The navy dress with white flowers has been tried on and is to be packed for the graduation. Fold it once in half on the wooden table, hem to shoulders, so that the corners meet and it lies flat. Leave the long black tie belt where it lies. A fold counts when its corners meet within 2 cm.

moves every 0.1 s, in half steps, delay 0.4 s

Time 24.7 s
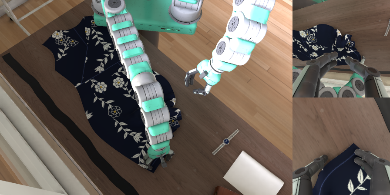C566 R518776296506596473405497469066t500458645i512541647m488541647e494704375 L549713355468595498551516415029t500524646i512478649m488478648e581626415

Rm500502501 L505584468492514493500t500499500m500500499
L503574473494512494500
L501554479494510494500i500501499
L498538487495508496500
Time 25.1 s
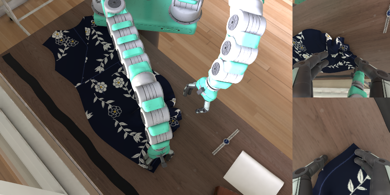C566 R518776296506596473405497469066t500458645i512541647m488541647e494704375 L552732347472596497541509409066t500542645i512459648m488459647e581637406

L498520495
hold
hold
Rm500502500 L499500502500496500500m500501500
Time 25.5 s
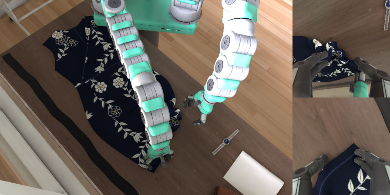C566 R518776296506596473405497469066t500458645i512541647m488541647e494704375 L553747341475597495533504406065t500542645i512459647m488460646e578646398

L499502508502482507500t500499500
L497504514504466514500t500493499i500505500m500505500
L497506520505448523500t500498500i500502500m500502500
L497508527509436529500t500495500i500504500m500504500
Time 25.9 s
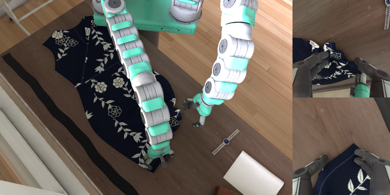C566 R518776296506596473405497469066t500458645i512541647m488541647e495704375 L553749341476597495531502405065t500542645i512460646m488460646e578648397

L496508530513430534500t500487498i500511499m500511499
L496508528515430535500t500497500i500502500m500502500
L496510528518432538500t500502500i500499500
L496510530520436539500t500507501
